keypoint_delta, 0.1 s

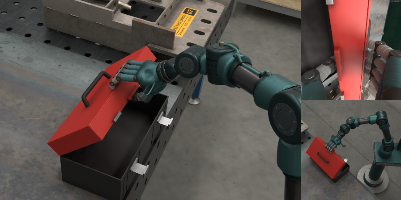R -2 832 925, -69 68 27, -63 -74 24, 47, tips 0 -32 144, 35 33 146, 12 32 146, -12 32 146, -35 32 146. Camera 1120, 6 69 73, 100 -9 0

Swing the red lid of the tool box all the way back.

R452481518519514492505512498t500496500i500502501m500502501r500503501l500503501
